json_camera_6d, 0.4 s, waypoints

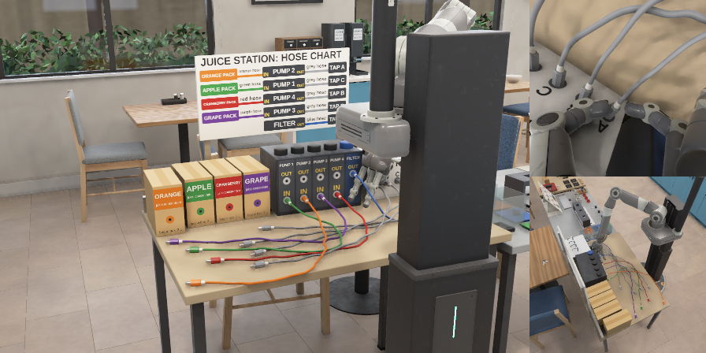R 408 36 2084, 8 81 58, -65 49 -58, 20, tips 0 -23 158, 30 124 158, 0 20 160, -30 127 154. Base. Camera 1508, -2 -96 -29
{"arm": {"position": [0.408, 0.036, 2.084], "rotation": [0.755, 0.333, -0.565, -0.651, 0.487, -0.583], "gripper": 0.020, "thumb": [0.000, -0.023, 0.158], "index": [0.030, 0.124, 0.158], "middle": [0.000, 0.020, 0.160], "ring": [-0.030, 0.127, 0.154]}, "base": [0.000, 0.000, 0.000]}

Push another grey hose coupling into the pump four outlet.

{"arm": {"position": [0.421, 0.013, 2.053], "rotation": [0.755, 0.333, -0.565, -0.651, 0.482, -0.586], "gripper": 0.018, "thumb": [0.000, -0.022, 0.157], "index": [0.030, 0.125, 0.157], "middle": [0.000, 0.021, 0.160], "ring": [-0.030, 0.134, 0.147]}, "base": [0.000, 0.000, 0.000]}
